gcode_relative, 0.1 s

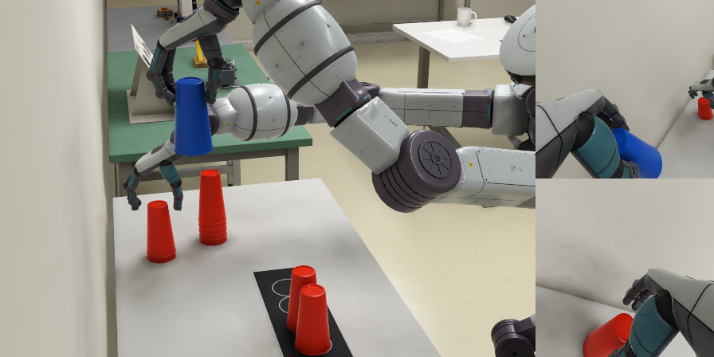R 1081 -72 156, 1 0 -100, 100 -4 1, 87, tips 22 4 153, 30 111 155, 6 111 155. L 909 301 558, 0 0 -100, -99 14 0, 51, tips 21 -20 153, 30 -91 154, 6 -91 154. Base. Camera 657 1653 964, 7 -92 -39, -100 -7 -2

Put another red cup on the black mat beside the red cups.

T1 G91 G1 X-0.7 Y-0.3 Z-8.9 A0.0 B0.0 C0.0 S67.7
T1 M100 (thumb) 0.0 3.0 0.0
T1 M100 (index) 0.0 -3.2 0.0
T1 M100 (middle) 0.0 -3.2 0.0
T2 G91 G1 X0.0 Y0.0 Z0.0 A0.0 B0.0 C0.0 S35.9
